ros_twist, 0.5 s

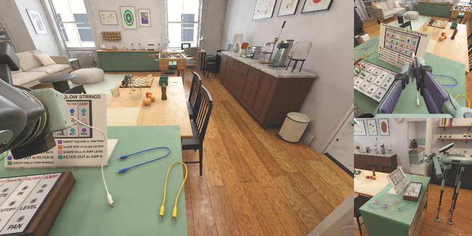R 498 233 344, 79 42 -45, 47 -88 0, 10. Base. Head -1 31. Camera 246 -2 489, 86 -2 -52, -2 -100 0

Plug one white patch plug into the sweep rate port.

twist: {linear: {x: 0.022, y: 0.226, z: -0.085}, angular: {x: 0.02, y: -0.02, z: 0.22}}
gripper: {position: 0.000}
cmd_vel: {linear: {x: 0.000, y: 0.000}, angular: {z: 0.000}}
head: {pan: 0.00, tilt: 0.00}
